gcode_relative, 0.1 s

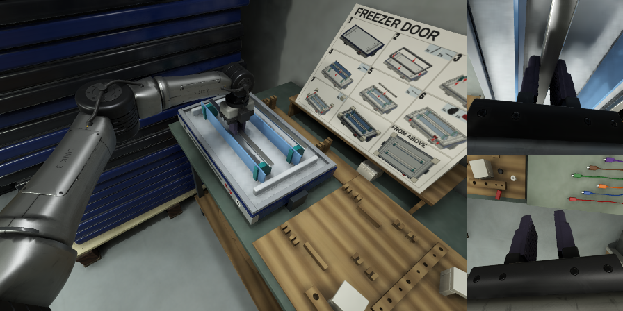R 303 -321 383, 39 0 -92, -1 -100 0, 25. L 632 435 133, 0 0 -100, 97 -26 0, 17. Base. Head 44 48. Camera 217 54 623, 48 46 -74, 69 -72 0

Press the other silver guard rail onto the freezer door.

T2 G91 G1 X0.0 Y0.0 Z0.0 A0.0 B0.0 C0.0 S27.2
